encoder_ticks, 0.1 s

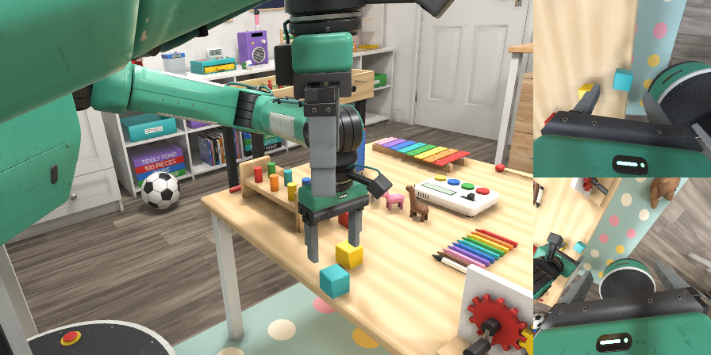R joints 101 23 -83 92 -80 101 -109, 579 -53 332, 0 0 -100, 0 -100 0, 110. L joints 65 36 -71 101 71 -97 9, 576 159 92, 0 0 -100, -78 -62 0, 76. Torso joints 354. Camera 600 -426 469, -21 90 -38, 98 19 -7
3194,2306,1106,3091,1143,3197,804,110,2793,2460,1237,3194,2860,944,2148,76,354

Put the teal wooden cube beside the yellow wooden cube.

3194,2306,1106,3091,1142,3197,804,110,2791,2460,1236,3194,2858,946,2148,76,354
